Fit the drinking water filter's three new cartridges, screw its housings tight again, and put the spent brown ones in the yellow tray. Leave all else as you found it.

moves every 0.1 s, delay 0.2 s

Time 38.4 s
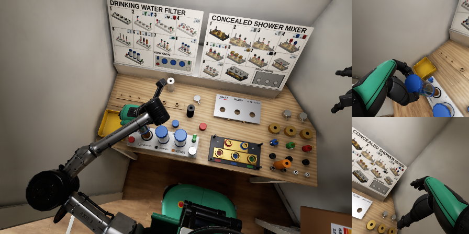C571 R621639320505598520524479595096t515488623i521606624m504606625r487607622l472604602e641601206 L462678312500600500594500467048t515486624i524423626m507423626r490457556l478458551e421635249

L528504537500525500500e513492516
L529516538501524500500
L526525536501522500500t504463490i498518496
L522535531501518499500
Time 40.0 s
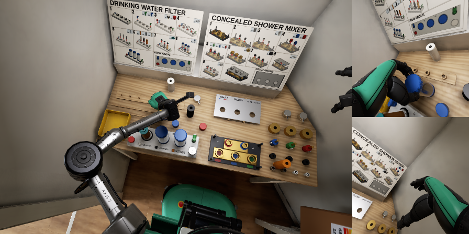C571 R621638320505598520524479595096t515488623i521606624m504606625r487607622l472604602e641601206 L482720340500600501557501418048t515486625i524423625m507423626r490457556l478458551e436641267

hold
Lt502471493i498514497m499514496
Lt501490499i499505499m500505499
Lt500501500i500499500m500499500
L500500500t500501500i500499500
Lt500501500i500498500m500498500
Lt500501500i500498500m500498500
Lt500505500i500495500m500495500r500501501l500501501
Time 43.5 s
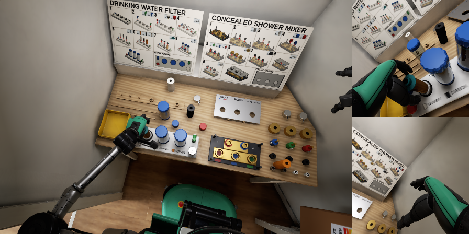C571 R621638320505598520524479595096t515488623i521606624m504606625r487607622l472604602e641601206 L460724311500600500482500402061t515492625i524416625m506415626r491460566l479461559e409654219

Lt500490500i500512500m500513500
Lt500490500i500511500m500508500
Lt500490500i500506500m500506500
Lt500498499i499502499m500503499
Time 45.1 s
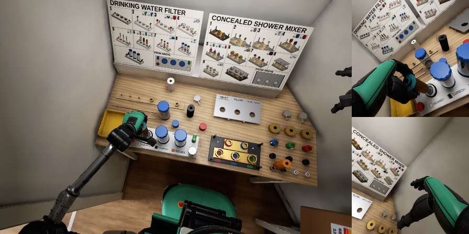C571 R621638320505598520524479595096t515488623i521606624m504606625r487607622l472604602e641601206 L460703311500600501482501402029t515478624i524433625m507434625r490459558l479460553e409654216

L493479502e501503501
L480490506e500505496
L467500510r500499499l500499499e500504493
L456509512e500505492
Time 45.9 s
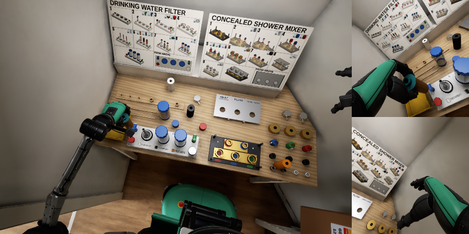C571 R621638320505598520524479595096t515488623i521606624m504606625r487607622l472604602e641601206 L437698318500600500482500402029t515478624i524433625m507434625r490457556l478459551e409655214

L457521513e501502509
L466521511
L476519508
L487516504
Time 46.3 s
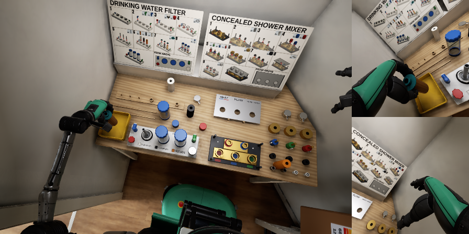C571 R621638320505598520524479595096t515488623i521606624m504606625r487607622l472604602e641601206 L420706323501600500482500402029t515478624i524433625m507434625r490457556l478459551e409655216

L496512501
L500507499
hold
hold
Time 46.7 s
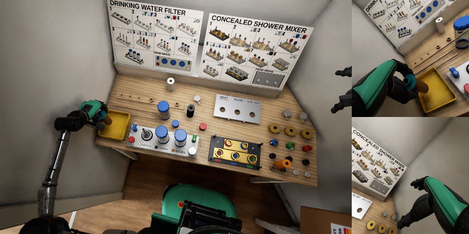C571 R621638320505598520524479595096t515488623i521606624m504606625r487607622l472604602e641601206 L415712325501600500482500402029t515478624i524433625m507434625r490457556l478459551e409655218

hold
L500508501500500499500
L499518502500500498500
L499527502
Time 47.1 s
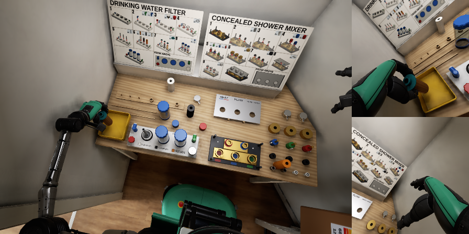C571 R621638320505598520524479595096t515488623i521606624m504606625r487607622l472604602e641601206 L415714325501600500482500402029t515478624i524433625m507434625r490457556l478459551e409655218

L499531501
L500530500500500500500
L501525499e501495510
L500517499e500493508
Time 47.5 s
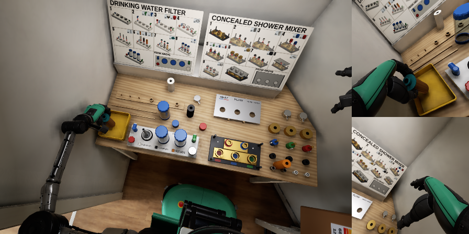C571 R621638320505598520524479595096t515488623i521606624m504606625r487607622l472604602e641601206 L415727325502600500482500402029t515478624i524433625m507434625r490457556l478459551e410653222

L500510500
L500505500
hold
hold
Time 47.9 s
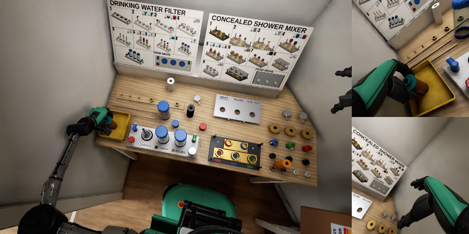C571 R621638320505598520524479595096t515488623i521606624m504606625r487607622l472604602e641601206 L415732325502600500482500402029t515478624i524433625m507434625r490457556l478459551e410652225

Lt501487497i499507498m499506498
Lt500495499i500502499m500502499
Lt500501500i500499500m500499500
Lt500501500i500499500
Lt500502500i500498500m500498500
Lt500502500i500498500m500498500
Lt500505500i500493500m500493500r500501501l500501501
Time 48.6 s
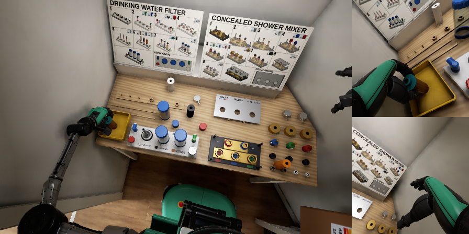C571 R621638320505598520524479595096t515488623i521606624m504606625r487607622l472604602e641601206 L415732325502600500482500402034t515481624i524431625m507432625r490457556l478459551e410652224

Lt500510500i500488500m500487500r500503503
Lt500507500i499489500m500488500r500502506l501502505
Ll501501504
Lr500500503
Lr500500502l500500504
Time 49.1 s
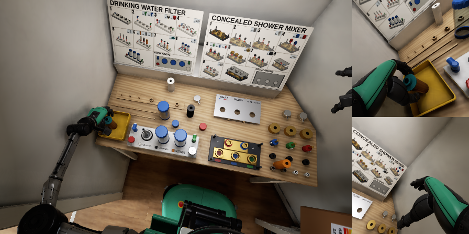C571 R621638320505598520524479595096t515488623i521606624m504606625r487607622l472604602e641601206 L415732325502600500482500402055t515489624i524419625m507419625r490460561l478460554e410652224

L500498500r500500502
L501489499r500500502l501501502
L501479499r500500502l501500501
L500474500r500500502
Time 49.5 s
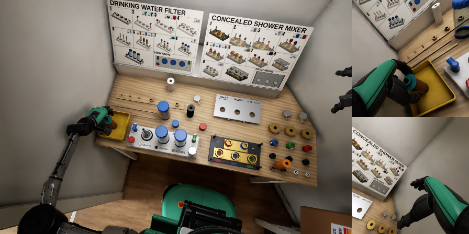C571 R621638320505598520524479595096t515488623i521606624m504606625r487607622l472604602e641601206 L415731325502600500482500402056t515489624i523418625m507418625r490460564l478461559e410652224

L501474501l500500501
L505480503
L511486508
L522493515500499500500
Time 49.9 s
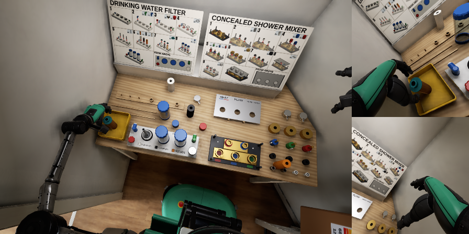C571 R621638320505598520524479595096t515488623i521606624m504606625r487607622l472604602e641601206 L415721325502600500482501402057t515489624i523418625m507418625r490460566l479461559e410652221

L534498522500498500500
L541501528500498500500
L544502531500498500500
L544502532500497501500
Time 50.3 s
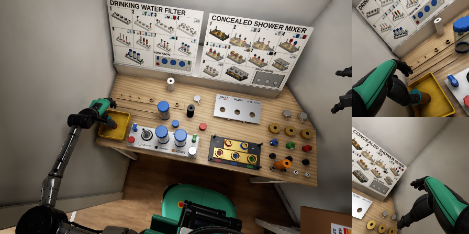C571 R621638320505598520524479595096t515488623i521606624m504606625r487607622l472604602e641601206 L426718333502600500484500401057t515489624i523418625m507418625r490460566l479461560e411650230

L544503532e517491540
L544502531501498500500
L545501531501497500500
L545503530500497501500
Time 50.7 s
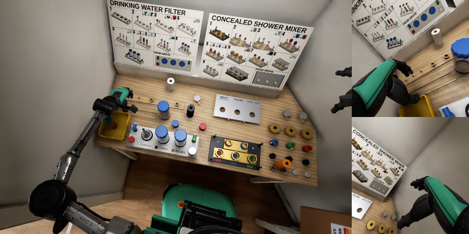C571 R621638320505598520524479595096t515488623i521606624m504606625r487607622l472604602e641601206 L445720347502600500487500401056t515489624i523418625m507418625r490460566l479461560e419646247

L544502531501498501500
L543503531501498501500
L543504530501497500500e539498535
L542503529e540501531
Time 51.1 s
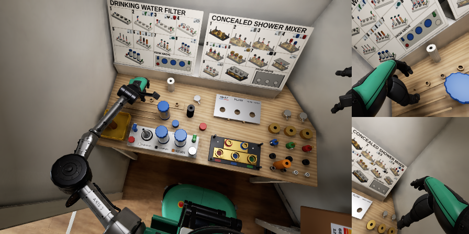C571 R621638320505598520524479595096t515488623i521606624m504606625r487607622l472604602e641601206 L464721360501600500491500400057t515489624i523418625m507418625r490460566l479461560e432646264

L539502527501498501500e540504526
L533503522500498501500
L526502519
L519502513501499500500
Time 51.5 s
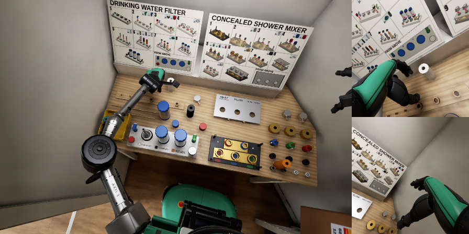C571 R621638320505598520524479595096t515488623i521606624m504606625r487607622l472604602e641601206 L483722373501600500494500400057t515489624i523418625m507418625r490460566l479461560e449647276

L513501509
L506500504
hold
hold
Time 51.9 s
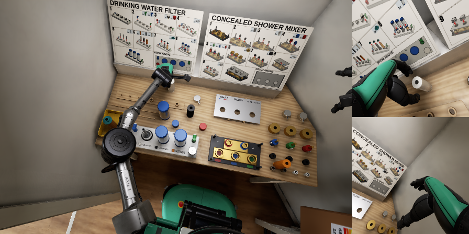C571 R621639320505598520524479595096t515488623i521606624m504606625r487607622l472604602e641601206 L489723378501600500495500400057t515489624i523418625m507418625r490460566l479461560e457649279

hold
L500500500
L500501500t500497500i500503500m500503500
L502509501t500496500i500501500m500502500
L503517502t500491499i500504500m500504499r500500498l500500498
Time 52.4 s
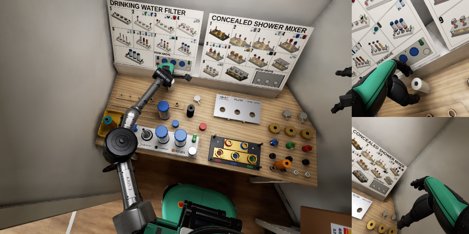C571 R621638320505598520524479595096t515488623i521606624m504606625r487607622l472604602e641601206 L489724378501600501495501400054t515488624i523419625m507419625r490460566l479461560e457649279

L502518501t500499500i500501500m500501500r499500500l501500500
L500514501t500495500i500504500m500504500l500500499
L500510500t500502500i500501500m500501500r500500501l500500501
L499509499t500501500m500498501
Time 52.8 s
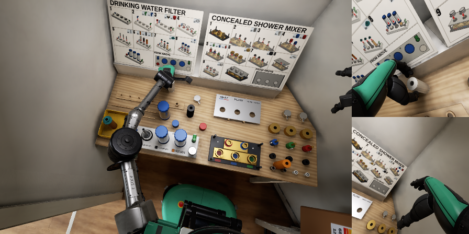C571 R621638320505598520524479595096t515488623i521606624m504606625r487607622l472604602e641601206 L490729379501600502495502400045t515483624i523422625m506424625r490460565l479461559e459653279

hold
hold
hold
Lt500495500i500505500m500504501
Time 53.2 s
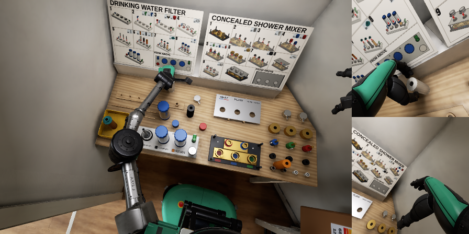C571 R621638319505598520524479595096t515488623i521606624m504606625r487607622l472604602e641601206 L490729379501600503495503400046t515484624i523422625m506423625r490460566l479461560e460654279

Lt500489500i500511500m500509501
Lt500489500i500512500m500511500
Lt500490500i500507500m500511500
Lt500497499i500500499m500499499
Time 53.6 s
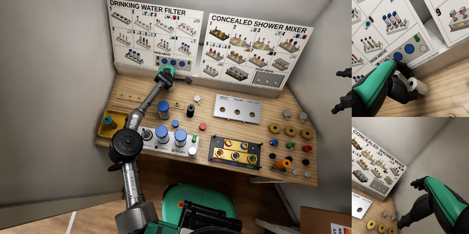C571 R621638320505598520524479595096t515488623i521606624m504606625r487607622l472604602e641601206 L490731378500600502495502400031t515477624i524431625m506430626r490460566l479461560e460654279

Lt501490497i500501499m500500498r500499498l500500498
Lt501484495i499504498m500504497r500500497l501500497
Lt501486497i499505499r500500497
L500495501t501486497i499508499m500508498r500500497l501499497
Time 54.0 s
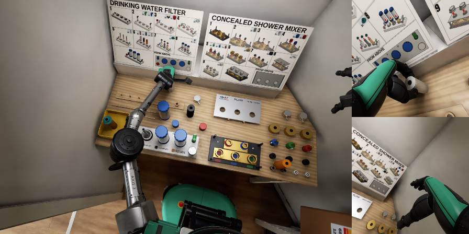C571 R621638320505598520524479595096t515488623i521606624m504606625r487607622l472604602e641601206 L490731378501600501495501400030t516475624i524431625m506430625r490460564l479461558e460654279

L500483500r500500497
L500468498r500500497l500500498e490480499
L499455496499500500500i499507498r500500497l500500498e486473495
L496449491498500500500
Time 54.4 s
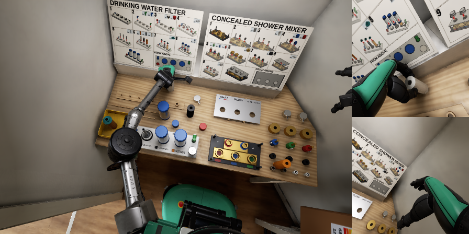C571 R621639320505598520524479595096t515488623i521606624m504606625r487607622l472604602e641601206 L490725378500600501495501400029t515475624i524432625m507430625r490460560l479460555e458650279

L494447484497501500500r500499497l500499498
L490450477495502500500
L485455469493502501500
L481463462492503501500r499499499l500499499e469481478
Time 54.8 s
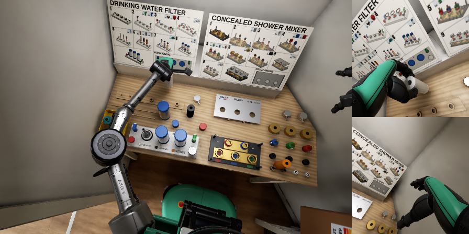C571 R621638320505598520524479595096t515488623i521606624m504606625r487607622l472604602e641601206 L487703372500600497494497400029t515475624i524432625m507430625r490459557l479460552e448639274

L478470457491503501500
L476476454490503501500
L476481453489504501500r500498499
L475486453489504501500
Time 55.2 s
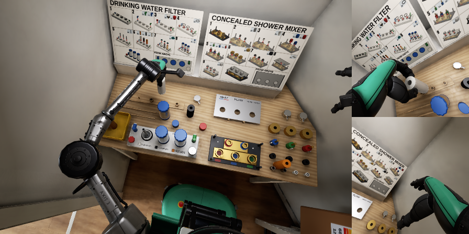C571 R621638320505598520524479595096t515488623i521606624m504606625r487607622l472604602e641601206 L478690354498599486490486401029t515475624i524432625m507430625r490458556l478459551e434634264

L474490453489504501500
L475493454489504501500
L478497455490503501500
L483505463492502502500
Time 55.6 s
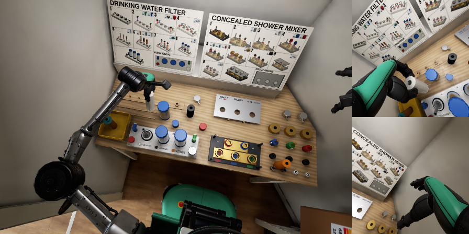C571 R621638320505598520524479595096t515488623i521606624m504606625r487607622l472604602e641601206 L468685334496596472485472405029t515475624i524432625m507430625r490457556l478459551e422637252

L488514475494502501500
L494518487
L498516495497501500500
L500510499
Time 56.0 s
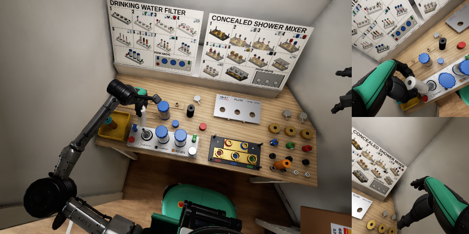C571 R621638320505598520524479595096t515488623i521606624m504606625r487607622l472604602e641601206 L462690322494593465483464408029t515475624i524432625m507430625r490457556l478459551e417641244

L500504500
hold
hold
L501505499
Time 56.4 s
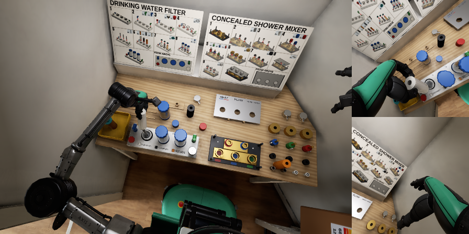C571 R621638320505598520524479595096t515488623i521606624m504606625r487607622l472604602e641601206 L462692321494593463483463409029t515475624i524432625m507430625r490457556l478459551e417642244

L501510499500499500500
L501509499
L501506499
L501504499
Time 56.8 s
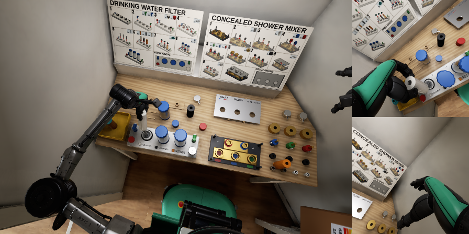C571 R621638320505598520524479595096t515488623i521606624m504606625r487607622l472604602e641601206 L463695321494593463484463409029t515475624i524432625m507430625r490457556l478459551e417642244

L500503499
L500502498
L499502497
L499501497
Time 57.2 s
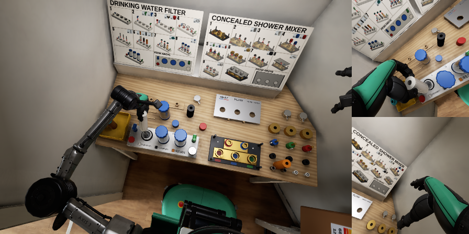C571 R621638320505598520524479595096t515488623i521606624m504606625r487607622l472604602e641601206 L463697321494593463483463409029t515475624i524432625m507430625r490457556l478459551e417642244

L499502497
L499502496502500499500
L499502495503500499500
hold
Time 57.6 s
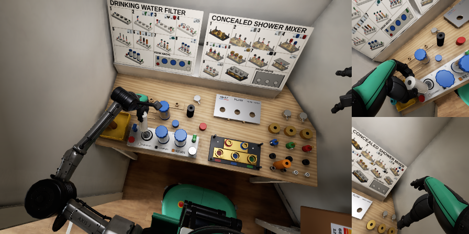C571 R621639320505598520524479595096t515488623i521606624m504606625r487607622l472604602e641601206 L463697320495593465483465408029t515475624i524432625m507430625r490457556l478459551e416643243

L499503497501500500500
hold
hold
L499498500498500500500
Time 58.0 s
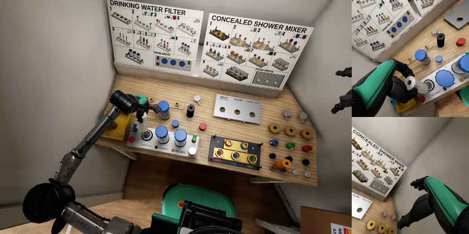C571 R621638320505598520524479595096t515488623i521606624m504606625r487607622l472604602e641601206 L463697319495594468483467407029t515475624i524432625m507430625r490457556l478459551e415644241

L499493501
L501491504498500500500
L502492506497500501500e506492509
L502495504e505493507
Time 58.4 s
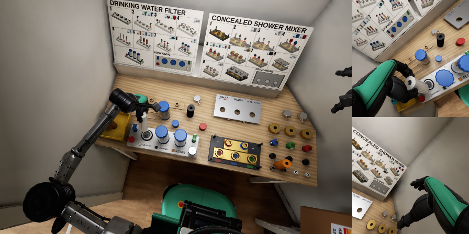C571 R621638320505598520524479595096t515488623i521606624m504606625r487607622l472604602e641601206 L463695320495594465483465408029t515475624i524432625m507430625r490457556l478459551e416643242

Le502496502
hold
hold
L499502500
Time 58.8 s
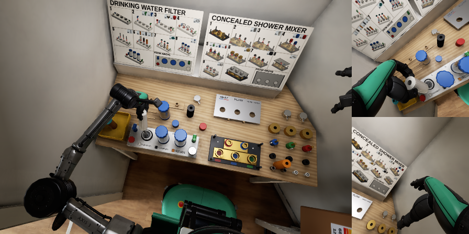C571 R621639320505598520524479595096t515488623i521606624m504606625r487607622l472604602e641601206 L463694321494593463483463409029t515475624i524432625m507430625r490457556l478459551e417641244

L499505499
L499506499
L500506499
L500505499
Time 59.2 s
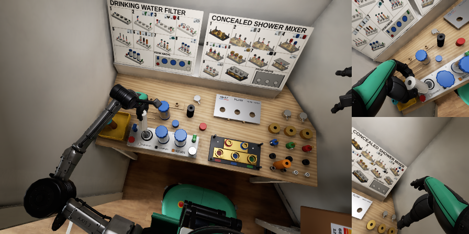C571 R621638320505598520524479595096t515488623i521606624m504606625r487607622l472604602e641601206 L463695321494593464483463409029t515475624i524432625m507430625r490457556l478459551e417641244

L500503499
L499502498
L499502497
L499502497m499506499
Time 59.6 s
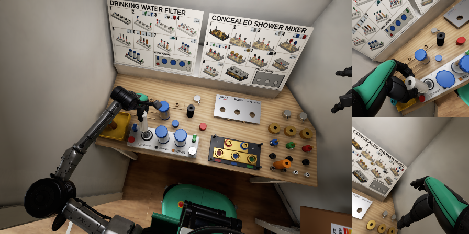C571 R621638320505598520524479595096t515488623i521606624m504606625r487607622l472604602e641601206 L463697320494593464483463409029t515475624i524432625m507430625r490457556l478459551e417642244

L499503497
L499503496501500499500
L499502494503500499500
hold
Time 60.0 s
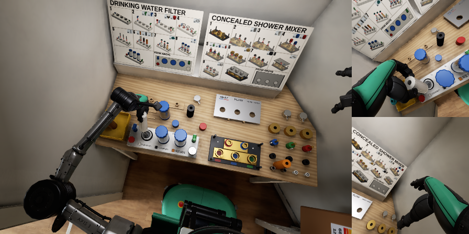C571 R621639320505598520524479595096t515488623i521606624m504606625r487607622l472604602e641601206 L463697320495593465483464408029t515475624i524432625m506430625r490457556l478459551e416643242

hold
hold
hold
L500499496505500499500
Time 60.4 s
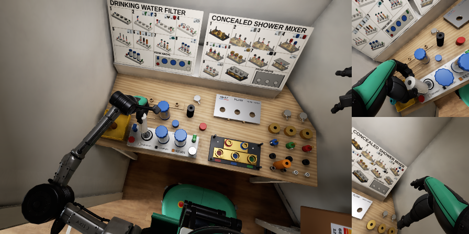C571 R621638320505598520524479595096t515488623i521606624m504606625r487607622l472604602e641601206 L462698319495594467483466407029t515475624i524432625m506430625r490457556l478459551e415644241

L498498491510500498500
L496498487513500497500
L497499485514500497500
L498500486514500497500
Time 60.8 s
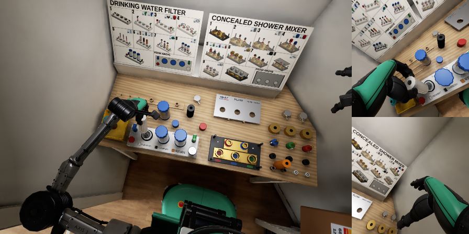C571 R621639320505598520524479595096t515488623i521606624m504606625r487607622l472604602e641601206 L462697316497598478482478404029t515475624i524432625m506430625r490457556l478459551e412648232

L498502489512500498500
L499506492509500498500e497515475
L499510495506500499500
L499518497503500499500
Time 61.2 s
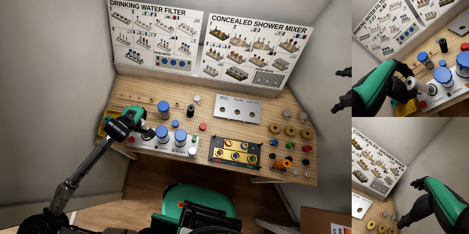C571 R621638320505598520524479595096t515488623i521606624m504606625r487607622l472604602e641601206 L461699312500600496482497402029t515475624i524432625m506430625r490457556l478459551e410655219

L499526499
L500531500
L500533500
L500532500501500500500
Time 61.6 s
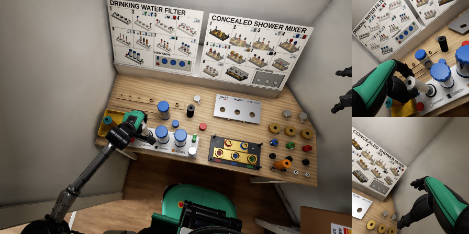C571 R621638320505598520524479595096t515488623i521606624m504606625r487607622l472604602e641601206 L461711311501600499482499402029t515475624i524432625m506430625r490457556l478459551e409656217

L500530500t500486497m501507498
L500523500
L500514500
L500506500
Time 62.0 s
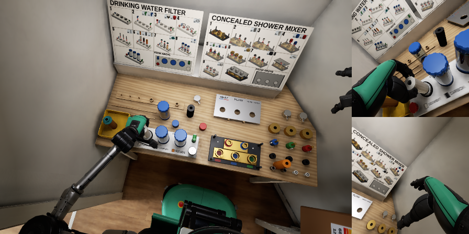C571 R621638320505598520524479595096t515488623i521606624m504606625r487607622l472604602e641601206 L461721311501600500482500402029t515476624i524432625m507431625r490457556l478459551e410654219

Le500497502
hold
hold
L500500501
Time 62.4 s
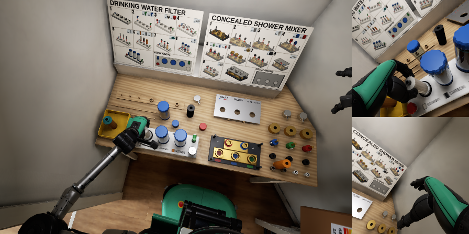C571 R621638320505598520524479595096t515488623i521606624m504606625r487607622l472604602e641601206 L461722311501600500482500402029t515476624i524433625m507431625r490457556l478459551e409653219

hold
hold
hold
L500500500
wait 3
Lt502484496i499505499m499506498
hold
hold
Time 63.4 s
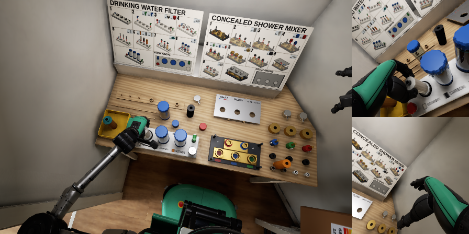C571 R621638320505598520524479595096t515488623i521606624m504606625r487607622l472604602e641601206 L461722311501600500482500402029t515476624i524432625m506431625r490457556l478459551e409653219

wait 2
Lt500492498i500503499m500503499
Lt500499500i500501500m500501500
Lt500501500i500499500m500499500
Lt500501500i500498500m500498500
Lt500501500i500497500m500498500
Lt500502500i500497500m500497500
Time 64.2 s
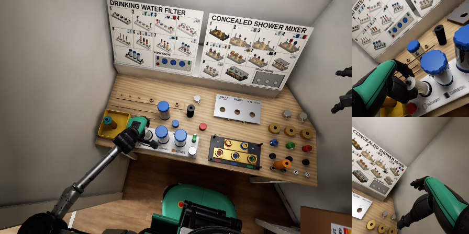C571 R621638320505598520524479595096t515488623i521606624m504606625r487607622l472604602e641601206 L461722311501600500482500402033t515478624i524431625m506429625r490457556l478459551e409653219

Lt500508500i500492500m500492500r500501502l500501502
Li500492500r500502506l500501503
Lt500505500r500501504l501503504
Lr500503504l501501505
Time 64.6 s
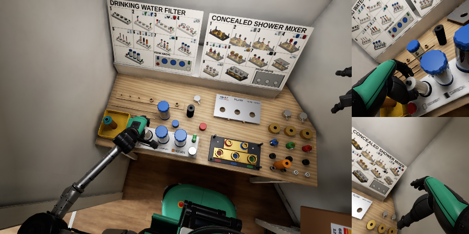C571 R621638320505598520524479595096t515488623i521606624m504606625r487607622l472604602e641601206 L461722311501600500482500402046t515484624i524423625m506422625r490458558l478459553e409653219

Lr500502504
Ll500499503
L500494500r500500502l500500502
L499484500r500500502
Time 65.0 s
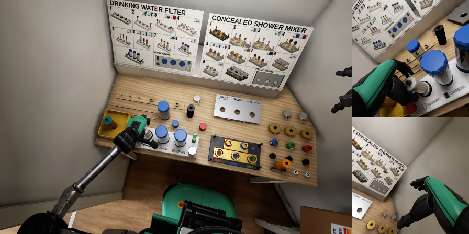C571 R621638320505598520524479595096t515488623i521606624m504606625r487607622l472604602e641601206 L461722311501600500482500402050t515486624i524421625m506421625r490461564l479461558e409653219

L499477500
L499476500r500499501
L495480501
L486487504
